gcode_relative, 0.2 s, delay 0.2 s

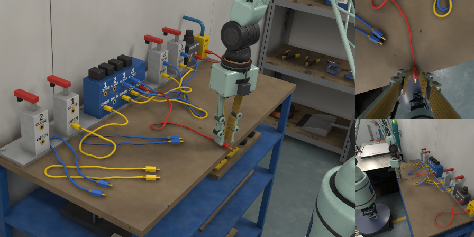R 485 -97 41, 0 0 -100, -42 -91 0, 28. Base. Camera -28 1145 823, 42 -77 -48, -85 -52 9

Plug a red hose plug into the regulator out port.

G91 G1 X0.0 Y-0.1 Z-3.4 A0.1 B-0.1 C0.0 S0.4
